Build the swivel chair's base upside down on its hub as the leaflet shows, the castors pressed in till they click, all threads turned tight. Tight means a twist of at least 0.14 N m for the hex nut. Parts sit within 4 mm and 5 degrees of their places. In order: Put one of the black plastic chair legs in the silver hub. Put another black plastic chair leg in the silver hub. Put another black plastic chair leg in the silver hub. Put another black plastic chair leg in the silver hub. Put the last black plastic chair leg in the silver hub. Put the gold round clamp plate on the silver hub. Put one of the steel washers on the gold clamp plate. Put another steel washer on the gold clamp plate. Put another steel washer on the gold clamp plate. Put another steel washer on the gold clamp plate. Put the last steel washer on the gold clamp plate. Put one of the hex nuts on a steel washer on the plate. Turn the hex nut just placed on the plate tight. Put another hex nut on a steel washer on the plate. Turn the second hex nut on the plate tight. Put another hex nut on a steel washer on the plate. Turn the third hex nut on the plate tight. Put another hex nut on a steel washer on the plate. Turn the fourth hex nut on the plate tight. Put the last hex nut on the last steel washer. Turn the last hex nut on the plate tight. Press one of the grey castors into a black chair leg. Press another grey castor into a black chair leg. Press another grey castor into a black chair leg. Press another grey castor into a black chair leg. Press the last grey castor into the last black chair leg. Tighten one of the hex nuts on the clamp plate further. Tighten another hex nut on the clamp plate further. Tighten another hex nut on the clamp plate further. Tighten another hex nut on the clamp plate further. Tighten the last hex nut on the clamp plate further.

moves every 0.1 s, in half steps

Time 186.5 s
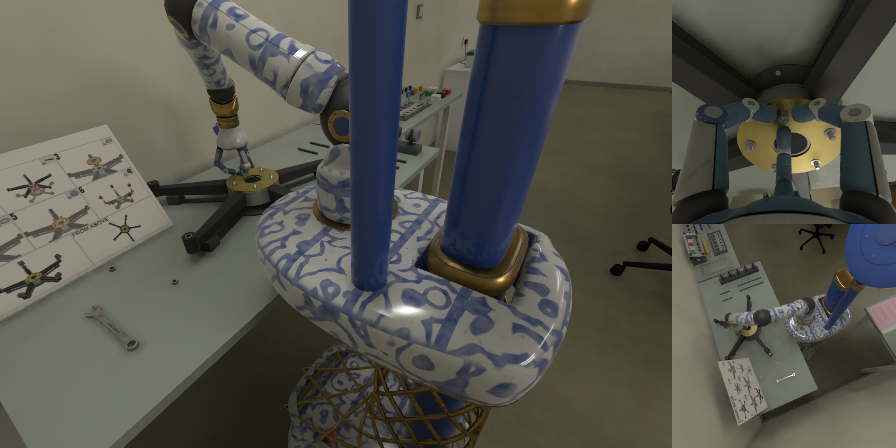C534 R420610485500600500597500524020t500482633i516509633m484509633e439501420

R500500500499390498500
R500500500500388500500
R500498500500388500500
R502498499500390500500e519488516
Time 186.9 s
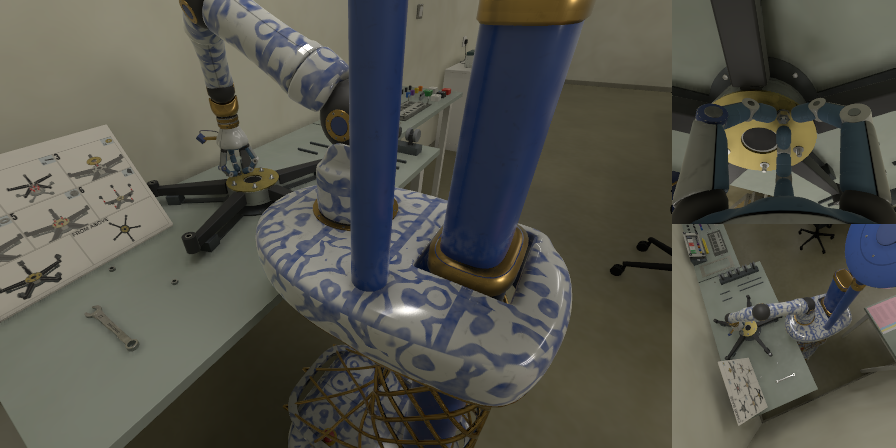C534 R420610485500600500541500591020t500482633i516509633m484509633e444497424

R500498500499390498500
R500500500499390498500
R500500500500390500500
R500500500500390500500
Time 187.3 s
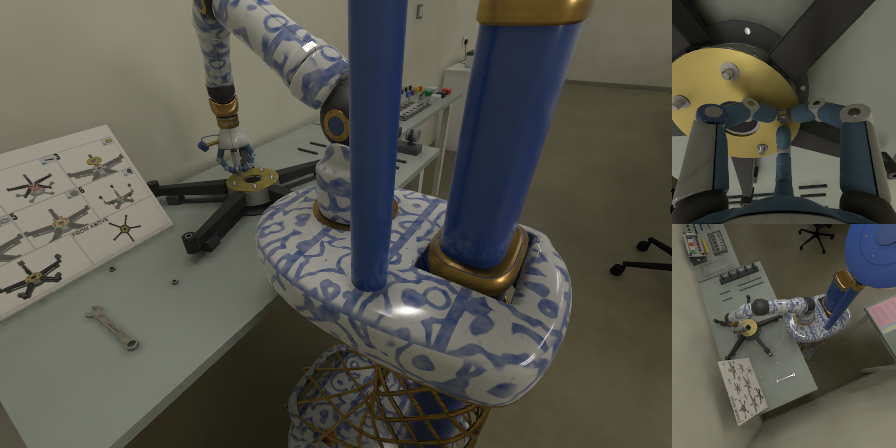C534 R420610485500600500463500593020t500482633i516509633m484509633e448495428

R502500499499390498500
R501500502499390498500
R500500500500390500500
R500498500500390500500
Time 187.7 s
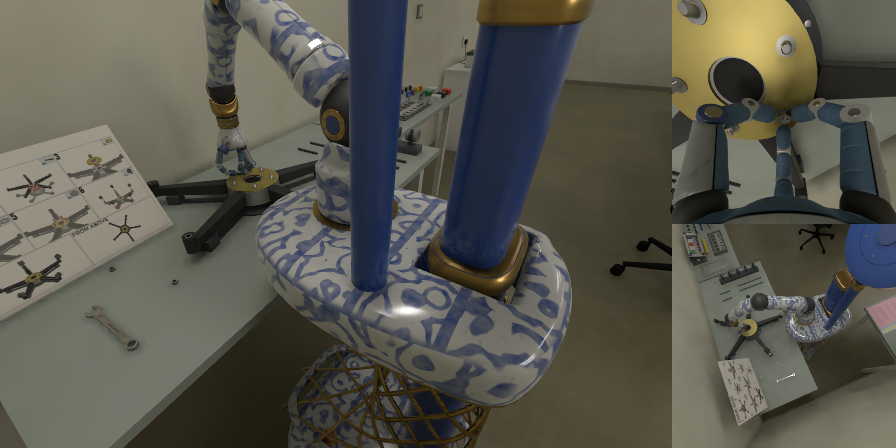C534 R420610485500600500412500547020t500482633i516509633m484509633e454493433

R500500500499390498500
R500500500499390498500
R500500500499390498500
R502500499500388500500
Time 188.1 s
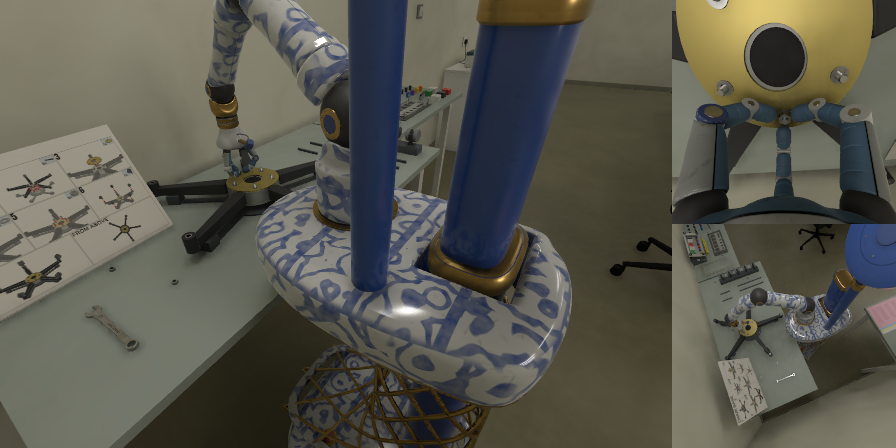C534 R420610485500600500409501459020t500482633i515509633m484509633e460493438

R502500499500390500500
R500500500500390500500
R500500500499390498500
R500500500499390498500e521506519
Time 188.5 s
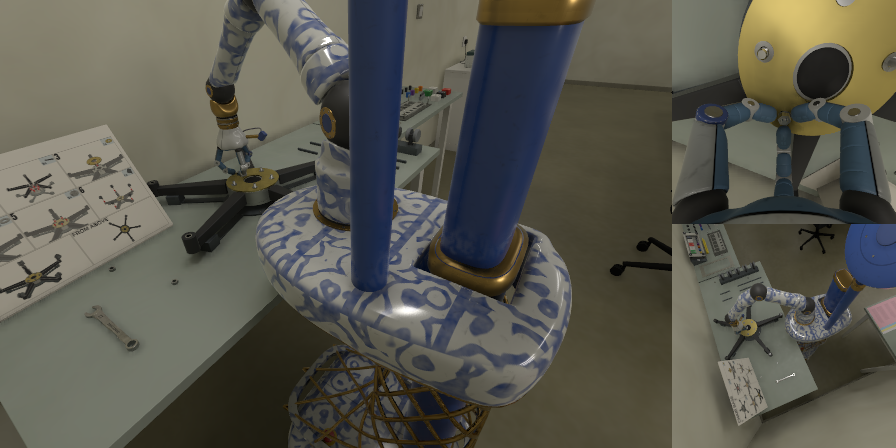C534 R420610485500600500466500406020t500482633i515509633m484509633e466493443

R500500500499390498500
R499500498500390500500
R500500500500390500500
R502500499500390500500
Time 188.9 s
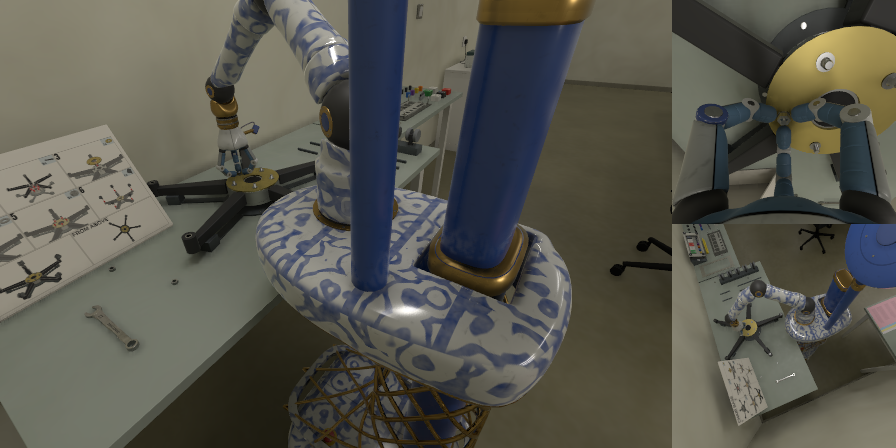C534 R420610485500600501535500406020t500482633i516509633m484509633e471495447

R500500497499398498500
R500500500499434498500
hold
R500500500498496501500
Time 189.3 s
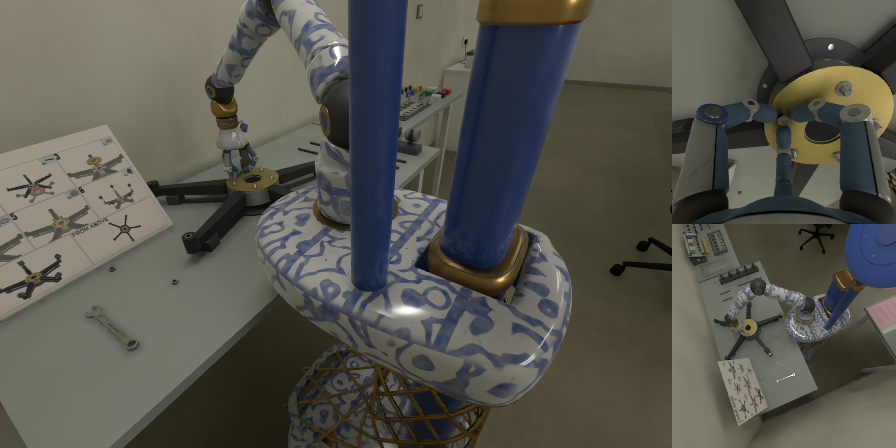C534 R420610485501600500576500435020t500482633i515509633m484509633e474496450

hold
hold
Rt500503500i497499500m503499500
Rt500505500i495497500m505498500e506504505
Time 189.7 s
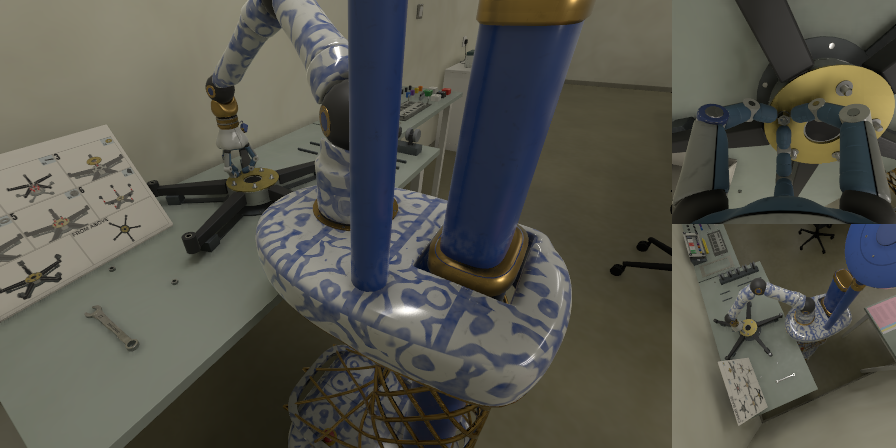C534 R420610485500600500576500435019t500483633i515509633m484509633e474497450

Rt500505500m505498500
Rt500505500i495497500m505497500
Rt500500499i499499499m501499499
Rt500509493i487492489m512493489
Rt500517485i477486476m523487477
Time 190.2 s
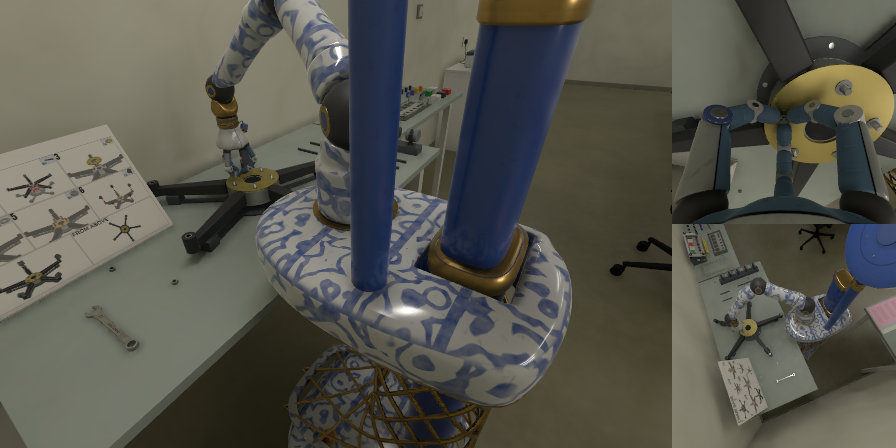C534 R420610485500600500576500434009t500487632i511506633m489506632e475497451

Rt500523480i472483467m528484468
R500500500500508500500e504502502
R500500500500544500500i471484467e499498498
R500498500501584502500i470487467m525481469
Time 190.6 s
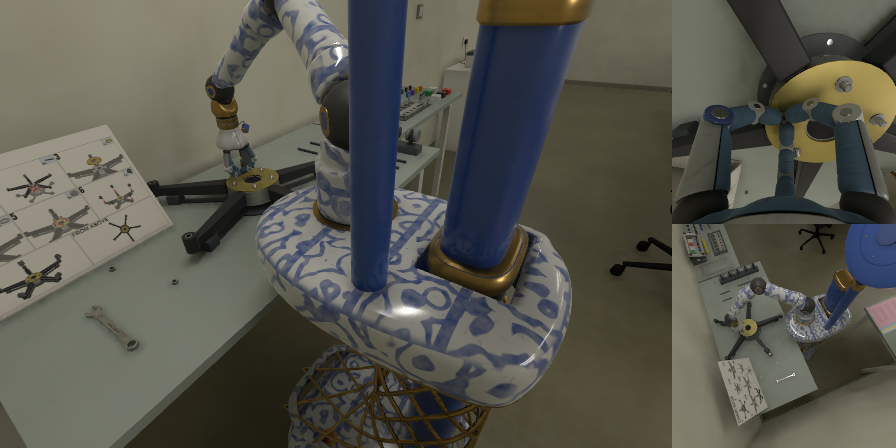C534 R420610485500600500567500425008t500488632i512504632m492508632e475497451

R500498500503606500500
R501498502500610500500
R503498500500610500500
R503498500500610500500
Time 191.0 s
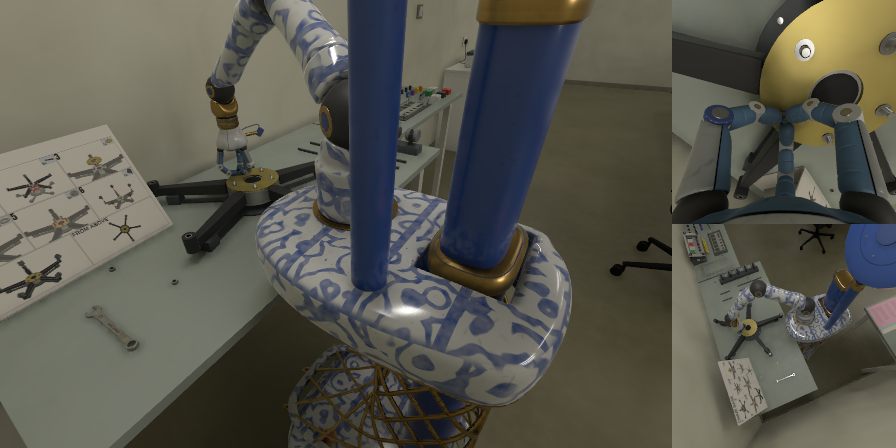C534 R420610485500600500495500400008t500488632i512504632m492508632e470495447

R502498499500610500500
R502498499500610500500
R502498499500610500500i469488467m524480469
R502498499500610500500
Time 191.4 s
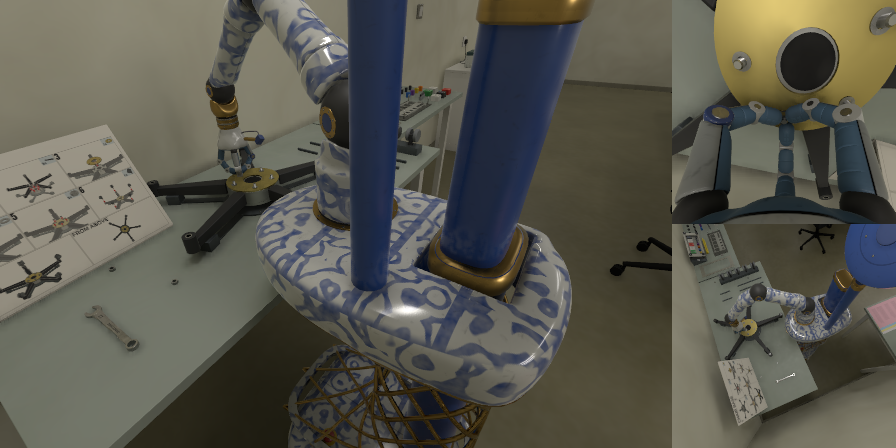C534 R420610485500600500424500435008t500488632i512504632m492508632e465493443

R502498499502608499500
R502498499502610499500
R500496500501610502500
R500496500501610502500
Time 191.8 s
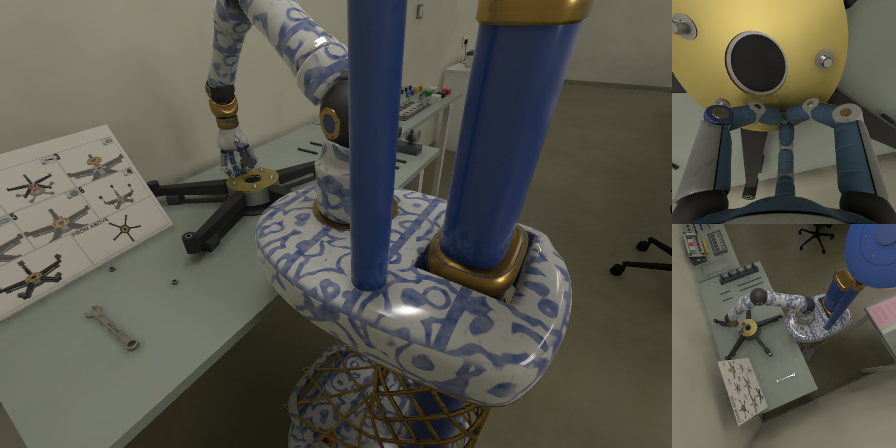C534 R420610485500600500400500508008t500489632i512504632m492508632e459493438

R500496500501610502500
R500496500500608500500i469489466m524479468
R500496500500608500500
R500496500500610500500
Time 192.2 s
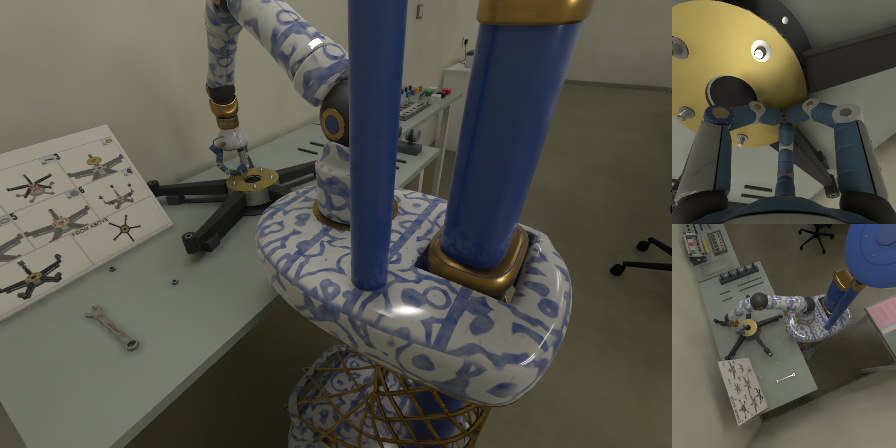C534 R420610485500600500436500577008t500489632i512504632m491508632e454493433

R501496502501610502500
R501496502503610500500
R501496502502610499500
R501496502500610500500m523478468
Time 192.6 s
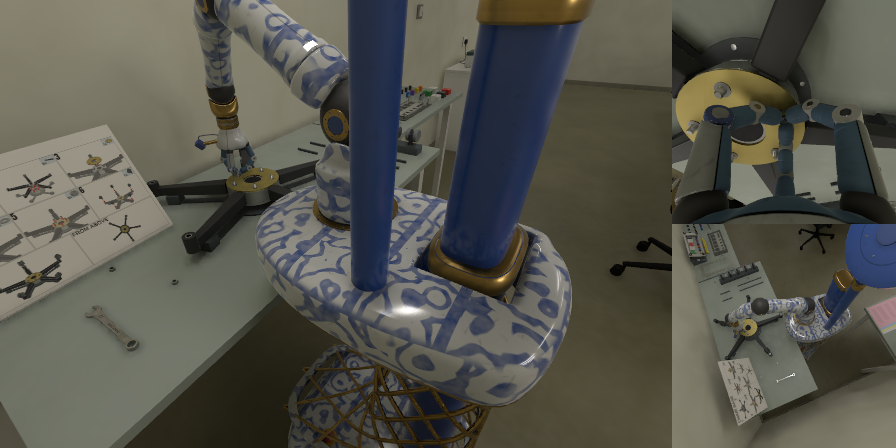C534 R420610485500600500511500599007t500488632i511504632m491508632e449495429

R501496502501610502500
R501496502501610502500
R501496502501608502500
R501496502500608500500
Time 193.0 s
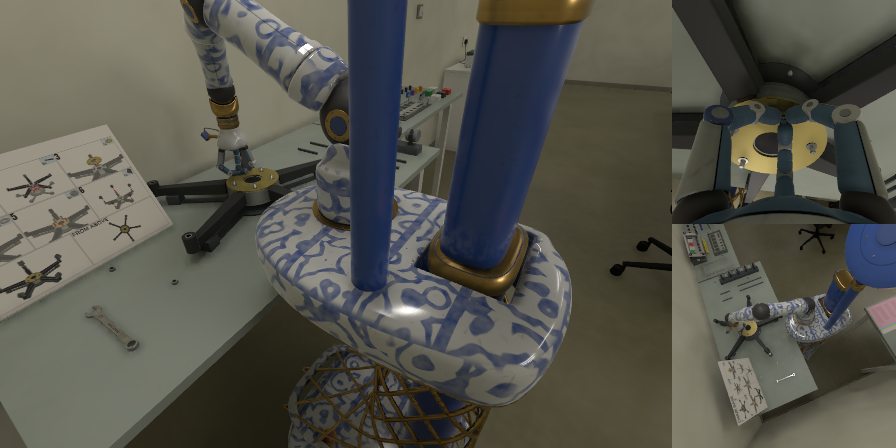C534 R420610485500600500579500561007t500488632i511504632m491507632e444497424

R500496503500610500500
R500496503502610499500t501522479i469490466
R500496503503610500500
R501496502501604502500t500517485i476489476m522484477
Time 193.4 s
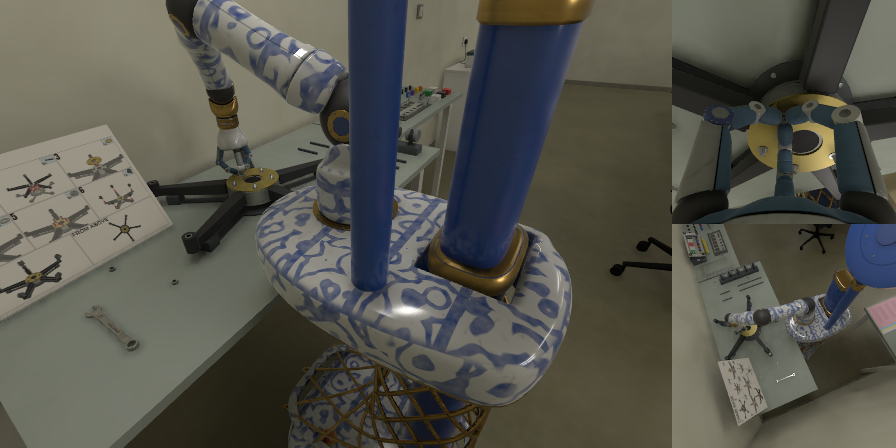C534 R420610485500600500600500496007t500488632i510505632m490507632e439501420

R501496502500570500500t500506495i490496493m508492493e484516484
R500496503500524500500t500499500i501500500m501500500
R500496503500468500500t500498500m499500500
R500498500500424500500t500497500i503501500m499501499
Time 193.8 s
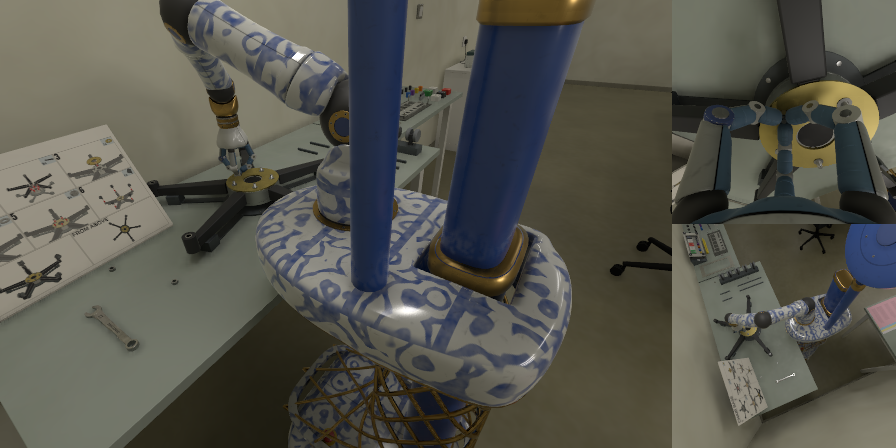C534 R420609485500600500594500465008t500488632i510505633m489508633e438502418

R503502500500404497500t500496501i503501500m498501499
R502502499500400497500t500495500i505503500m496503499
R502500499499400498500m496502500
R500498500498400501500t500498500m497501500
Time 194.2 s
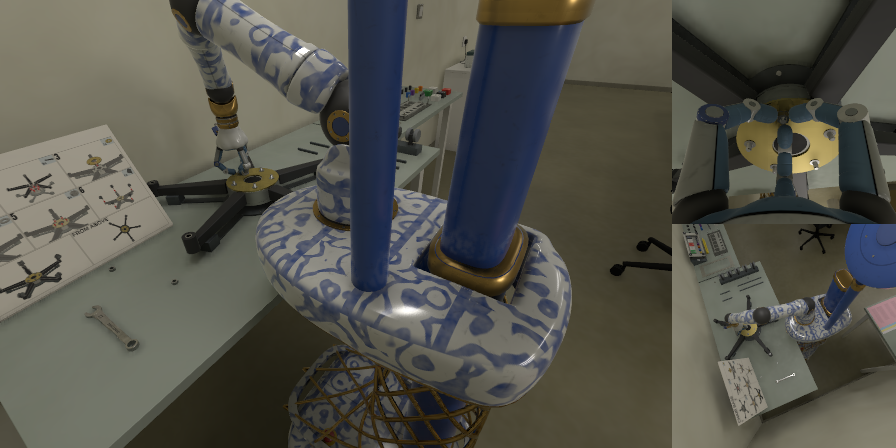C534 R420610485501600500594499535018t500483632i515507632m486510632e442499422

R500500500500400500500i501502500
R500500500500400500500
R500500500499400498500m500499500
R500500500499408498500
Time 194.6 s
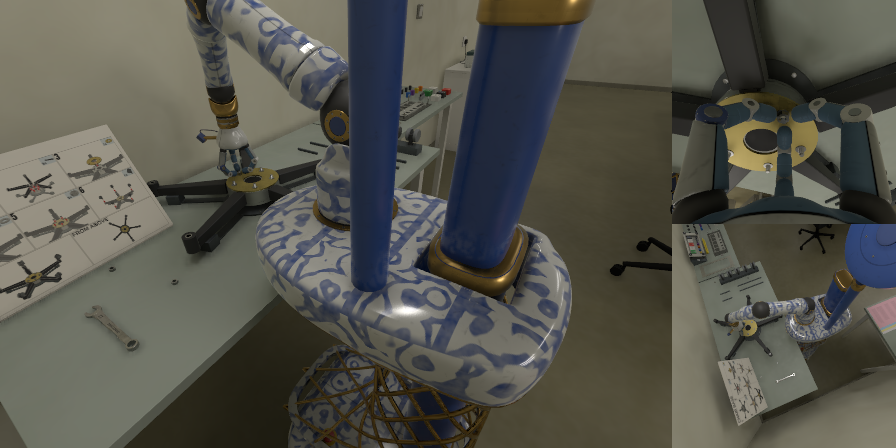C534 R420610485500600500555500584020t500482632i516509632m485510632e446496426

R500500500500442500500
R502498499500478500500
hold
R500500500
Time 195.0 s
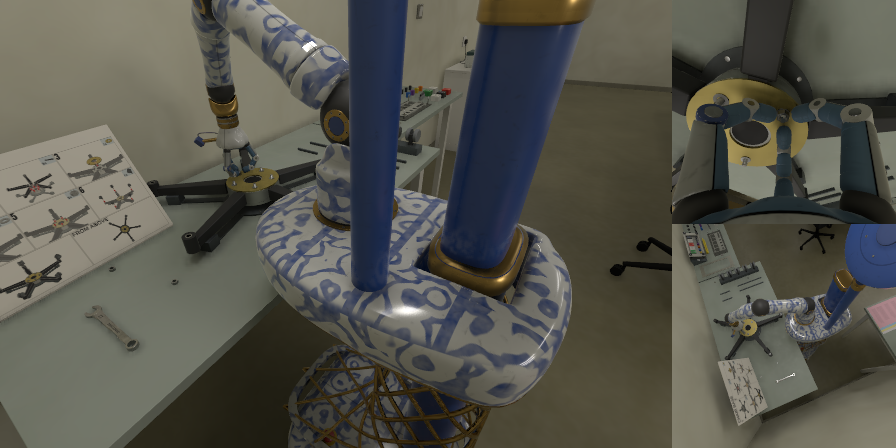C534 R420610485500600500522500597020t500482632i516509632m485509632e448495428

hold
R499502498
R499502496500498500500
R499502496500482500500
R500500500500468500500
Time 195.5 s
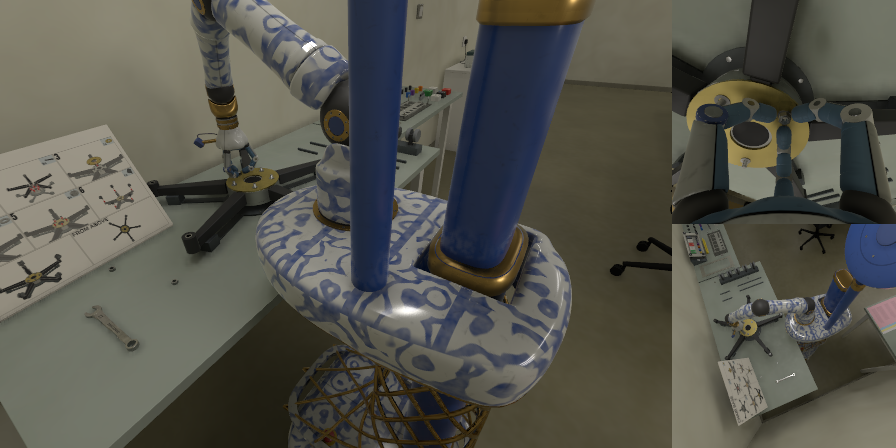C534 R420610484500600500518500598020t500482632i516509632m485509632e448495428

R501500502500460500500
R500500500500460500500
R500500500500474500500
hold
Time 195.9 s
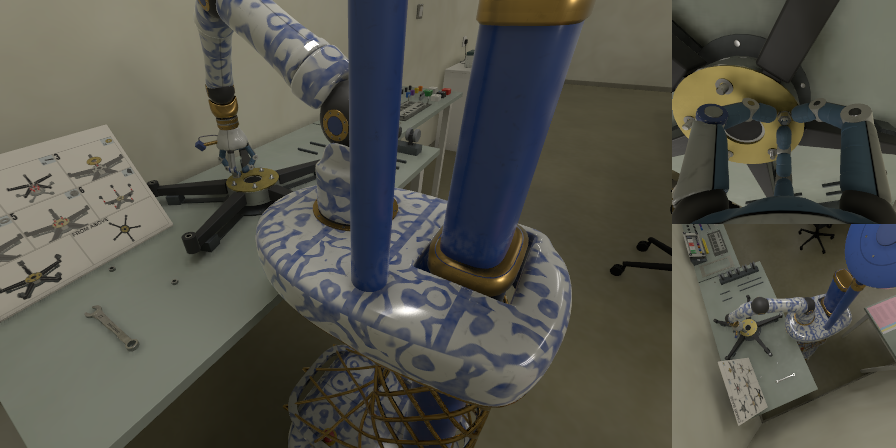C534 R420610485500600500492500600020t500482632i516509632m485509632e450494430

hold
Rt500503500i498499500m502499500
Rt500505500i496498500m504498500
Rm504498500
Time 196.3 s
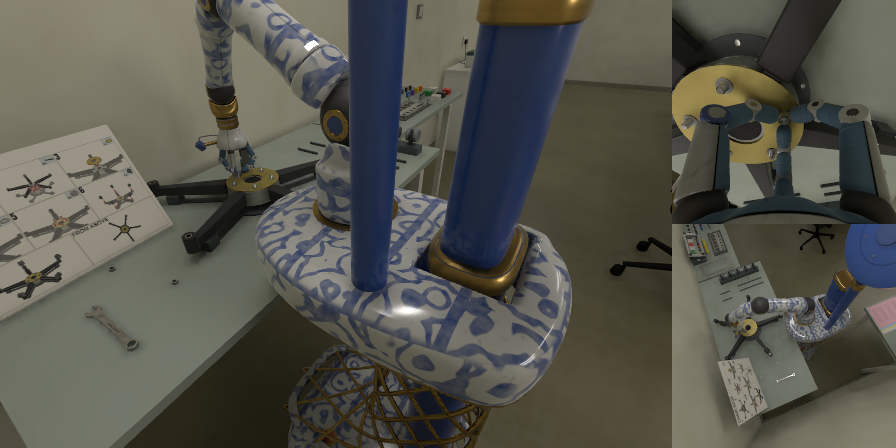C534 R420610485500600500492500600016t500485632i514508632m486508632e450494430

Rt500504500i496497500m504498500
Rt500504500i496497500m504498500
Rt500502500i496497500m500499500
Rt500504497i494497495m506496495
R500500500t500513489i482490483m518489483
Rt500517486i478488478m523487478
Rt500516487i479488479
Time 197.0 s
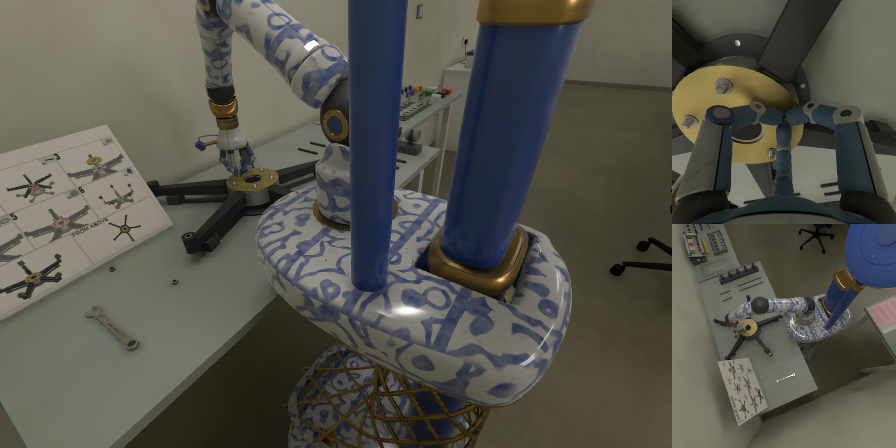C534 R420610485500600500492500600007t500489632i510506632m489506632e450494430

R500500500500502500500
R500500500500514500500
R500500500500528500500i478488478
R500500500500536500500t500516486i478487478m523487478
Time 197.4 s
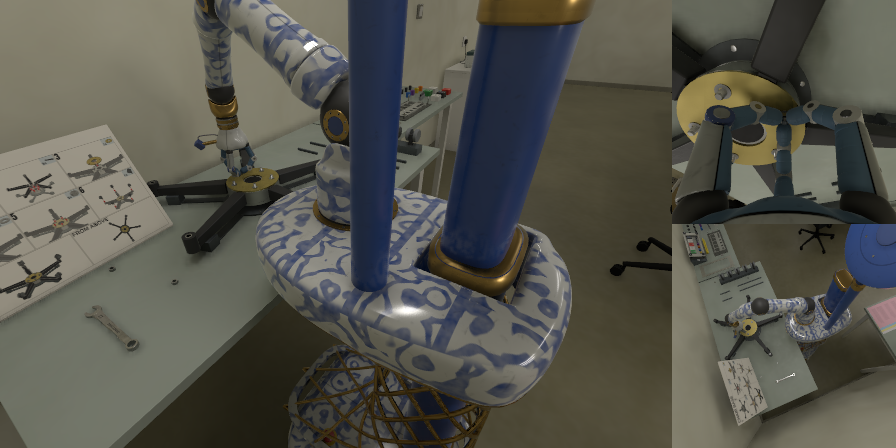C534 R420610485500600500506500600007t500489632i510506632m489506632e449494429

R500500500500538500500
R500500500500538500500t500517485i477487476m524486476e486506488
R500500500500534500500
R500498500500528500500t500518484i476486475m525486475
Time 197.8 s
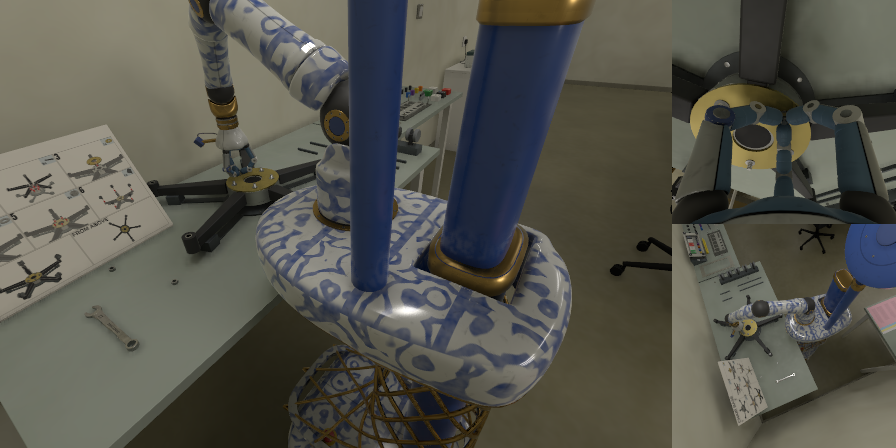C534 R420610485500600500531500595007t500489632i510506632m489506632e447496427

R500498500501518502500i476486474m525486474
R500498500501508502500t500519483i475486473m526485473
Ri475486472
Rt500520482i474485471m526485471
Rm527485471
Rt500520481i473485470m527484470
Rt500521481i473485469
Rt500521480i473484468m528484468
Ri472484467
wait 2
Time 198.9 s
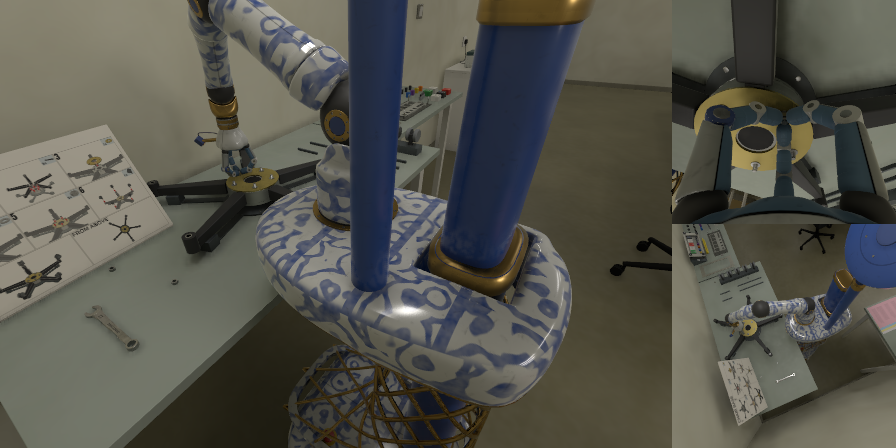C534 R420610485500600500536500593007t500489632i510506632m489506632e447496427

R500498500500520500500
R500498500500540500500
R500498500500548500500
R500496500500548500500
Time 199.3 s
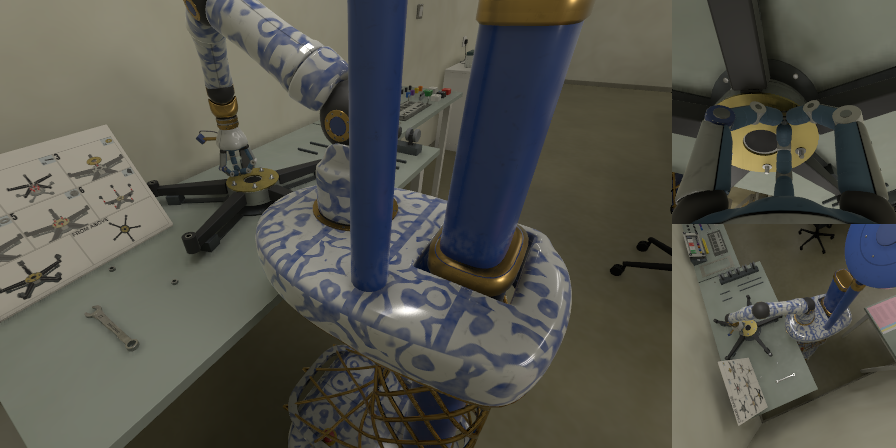C534 R420610485500600500556500583007t500489632i510506632m489506632e445496425

R500496500500548500500
R502498499500546500500
R502498499500534500500
R502496499500522500500
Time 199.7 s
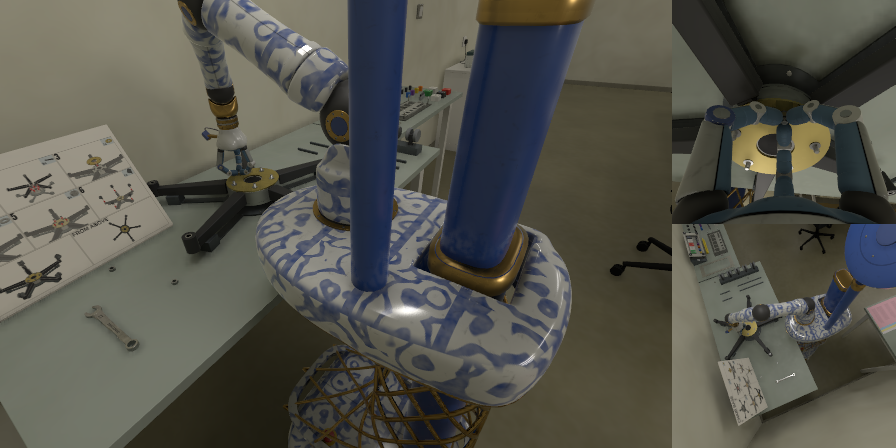C534 R420610485500600500579500562007t500489632i510506632m489506632e443498424

hold
hold
hold
R500496500500516500500
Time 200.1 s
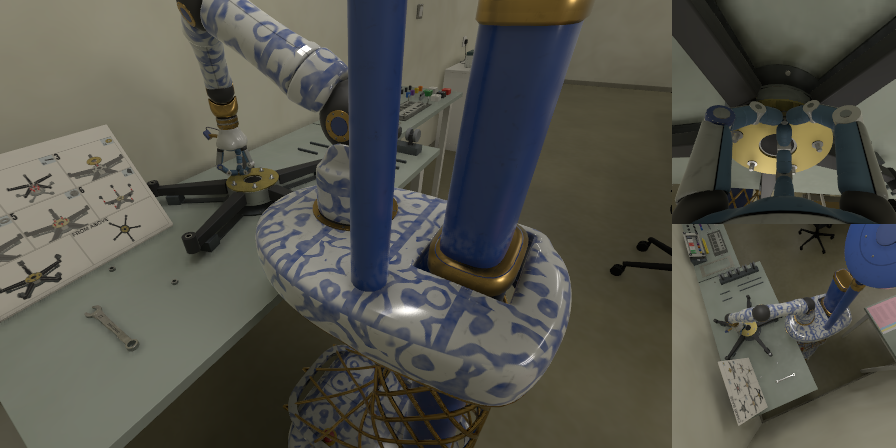C534 R420610485500600500581500558007t500489632i510506632m489506632e443498424

R500496500501530502500
R502496499501536502500
R502496499500538500500
R502496499500538500500
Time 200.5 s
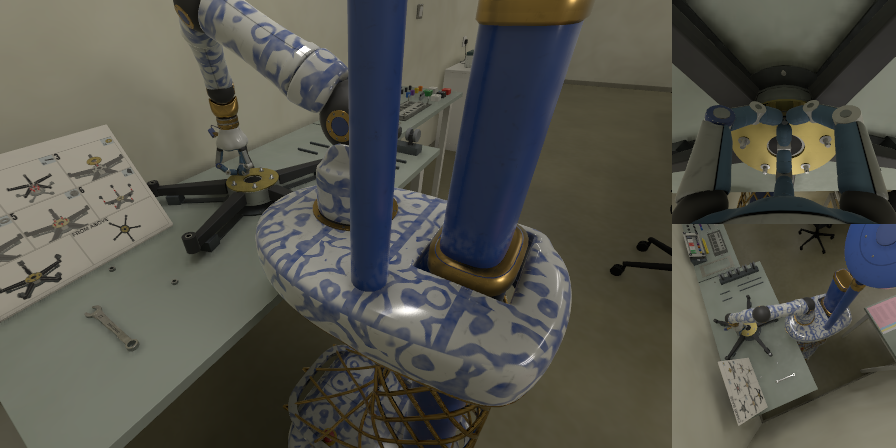C534 R420610485500600500593500538007t500489632i510506632m489506632e442499422

R502496499500536500500
R502496499500528500500
R500496500500518500500
hold
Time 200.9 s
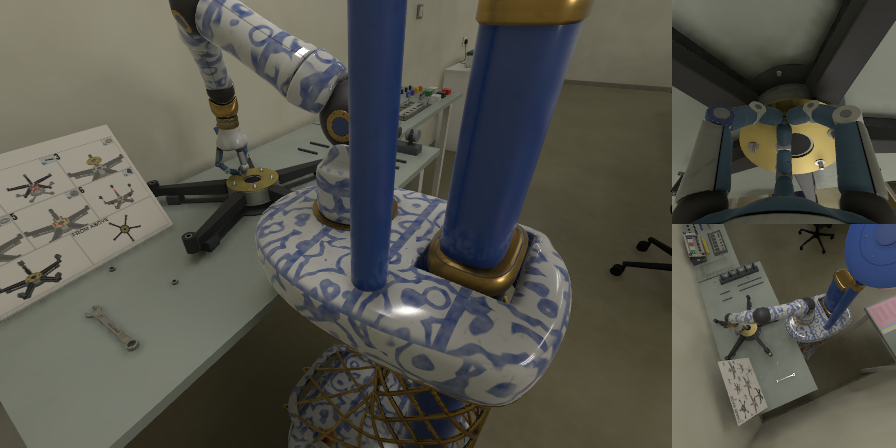C534 R420610485500600500598500518007t500489632i510506632m489506632e441499421

R502496499502504499500
hold
hold
R502496499500516500500
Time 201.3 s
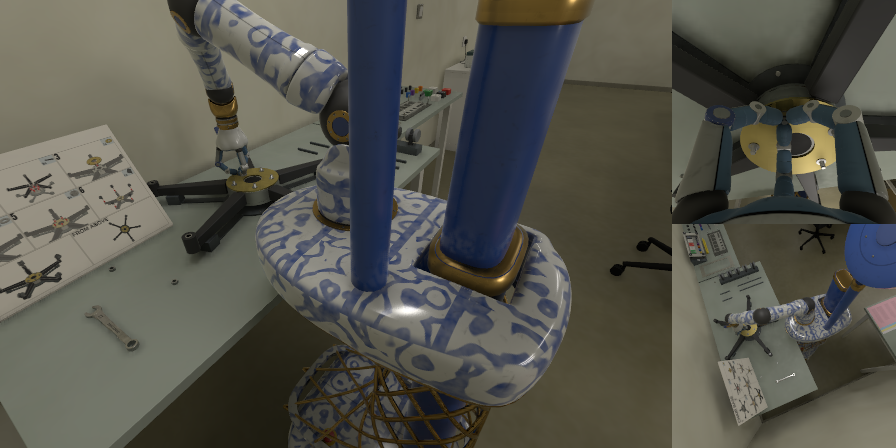C534 R420610485500600500599499517007t500489632i510506632m489506632e440500421

R500496500498530501500
R500496500500536500500
R502496499500536500500
R502496499501530502500
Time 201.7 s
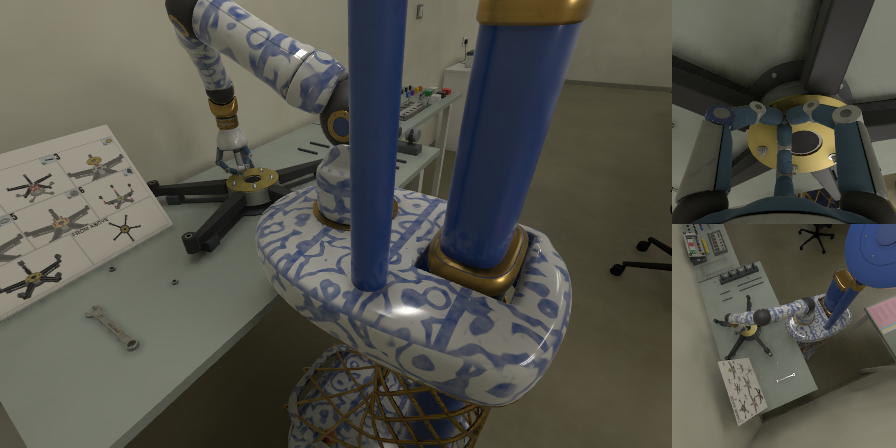C534 R420610485500600500600500495007t500489632i511506633m490507632e439501420

R500496500500520500500t500522479i471485466
R500498500500512500500
hold
hold
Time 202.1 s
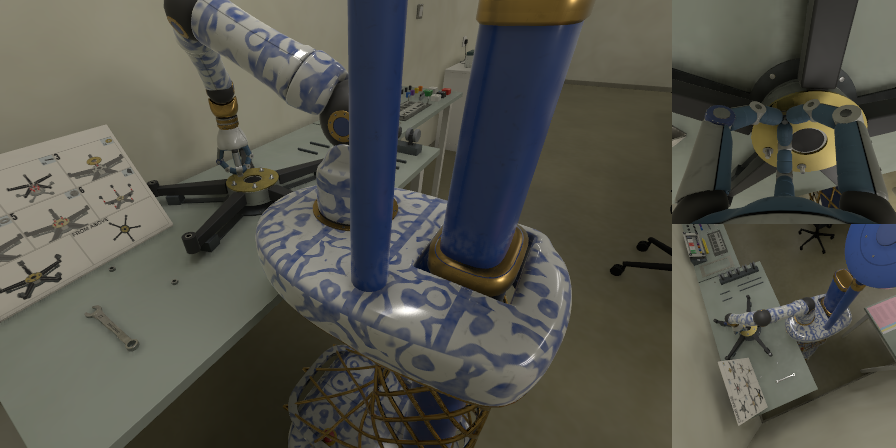C534 R420610485500600500599500486008t500489633i511506633m490507632e439501420

Rt500517484i475488475m523486477
R500496500t500506495i490495493m509494493
Rt500499500i500500501m500500501
Ri501501500m499501500
Rt500498500i502501500m498501500
Rt500497500i503502499m497502499
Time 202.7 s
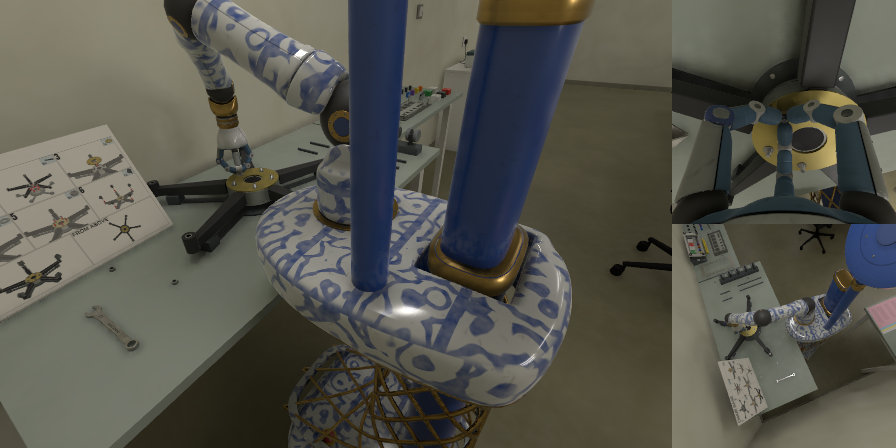C534 R420610485500600500599500485009t500488633i512506633m489507633e439501419

Rt500493500i505503500m495503500
Rt500495500i503502500m496501500
Ri502502500
hold
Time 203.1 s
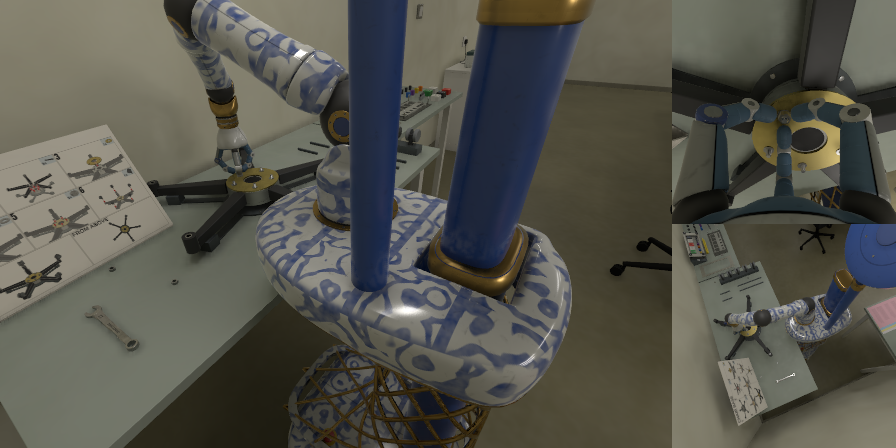C534 R420610485500600500599500485019t500482633i516508633m485509633e439501420

hold
hold
R502482499500498500500t500498500i502501500m498501500
R501462494500492500500
R495452469500466500500i501501500
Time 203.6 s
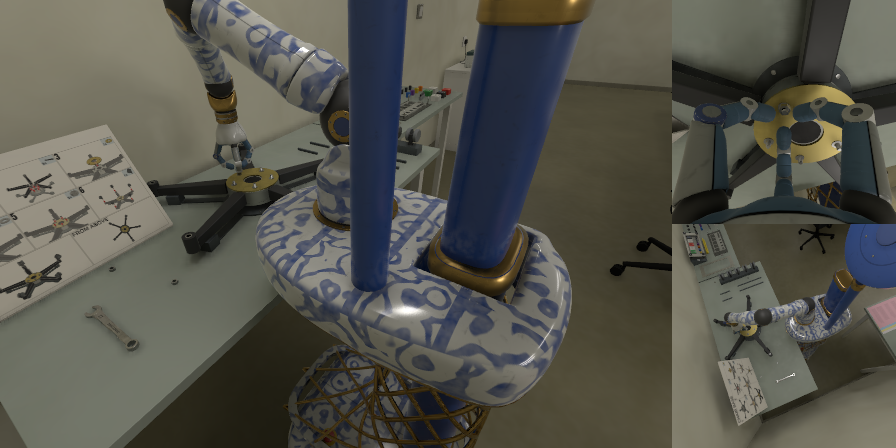C534 R420605484500600500599500490023t500481632i517510633m483510633e440498418

R491456438499436498500
R486468412499418498500e518442446
R486482400499410498500e518446443
R483492392499406498500
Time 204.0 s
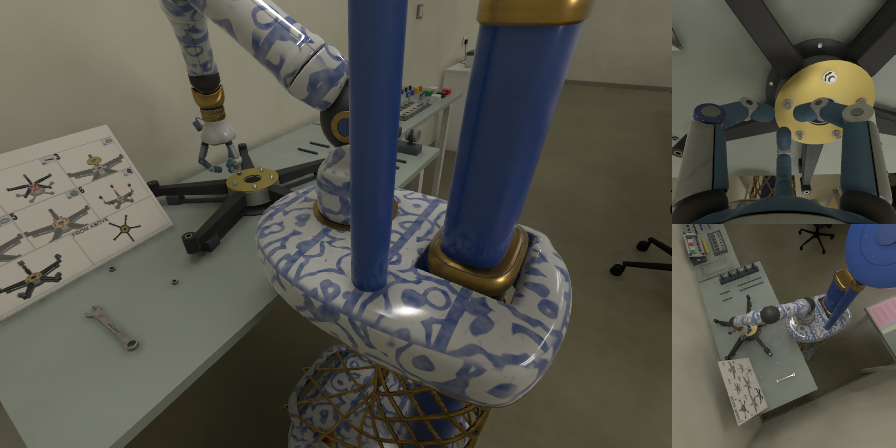C534 R417599465500600500588500548024t500480632i517510633m483510633e444486408

R484496391499406498500
R484500391499406498500
R484502391499406498500
R481504391499406498500
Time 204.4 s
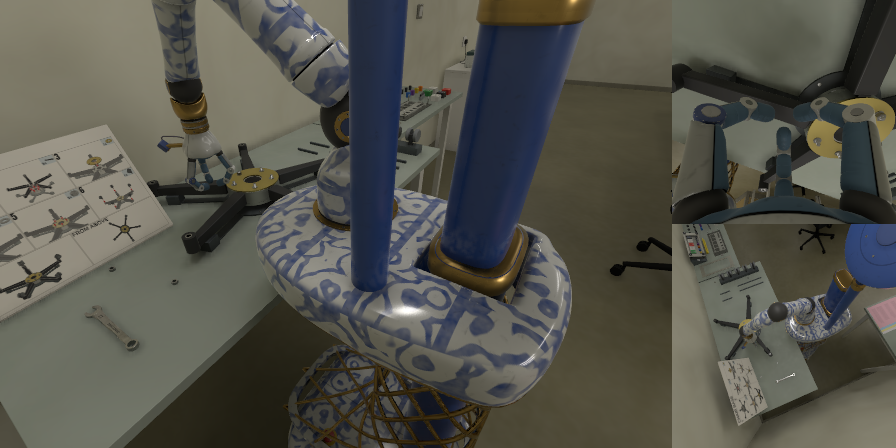C534 R414599442500600501537499593024t500480632i517510633m483510633e449478399

R483504392497408500500
R485504393497408500500
R484502391498408501500
R484504391500408500500
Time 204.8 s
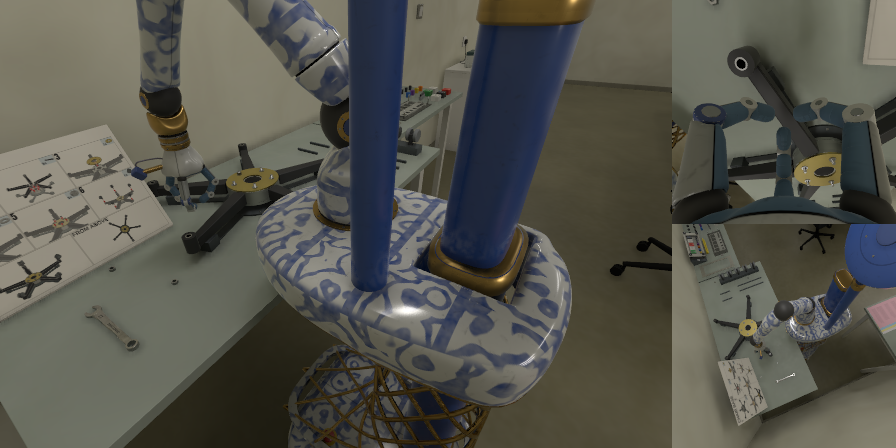C534 R410600419500600500470499595024t500480632i517510633m483510633e453473392

R483506392499406498500
R481512393499406498500
R484520394499408498500
R486534400500408500500
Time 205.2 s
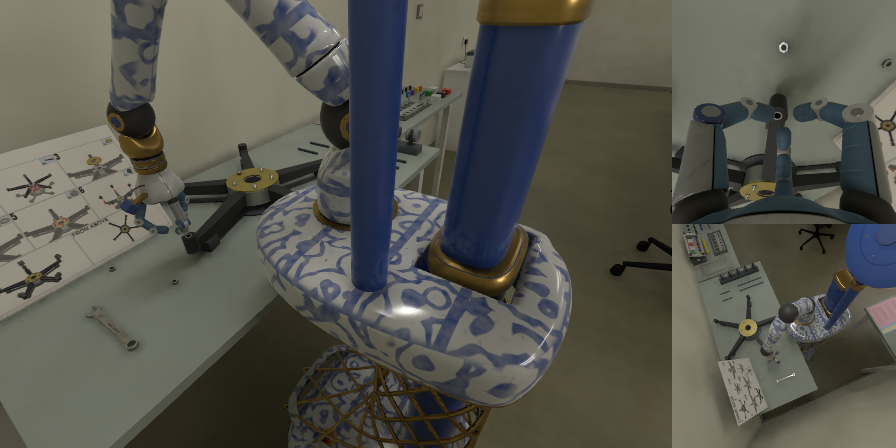C534 R407603396500600501416500555024t500480632i517510633m483510633e453473386

R487548409497410500500
R489560436497424500500
R495564465498442501500
R498554487498466501500
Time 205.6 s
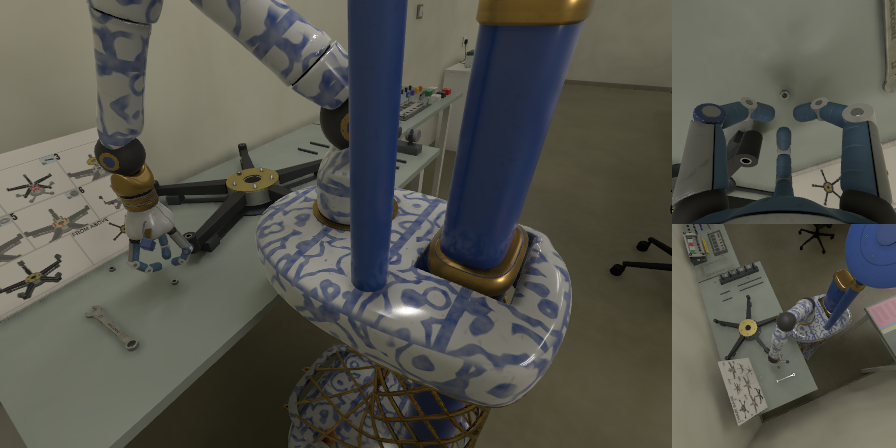C534 R405616385500600500400500507024t500480632i517510633m483510633e445480384

R500538497
R501520502
hold
hold
hold
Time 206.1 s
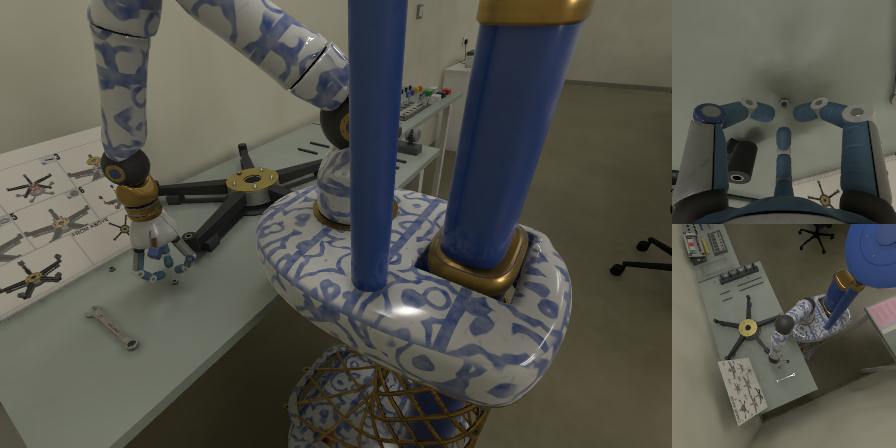C534 R405620385500600500400500505024t500480632i517510633m483510633e441484385

R500508500500502500500
R500524500500508500500
R499534498500508500500
R499532498
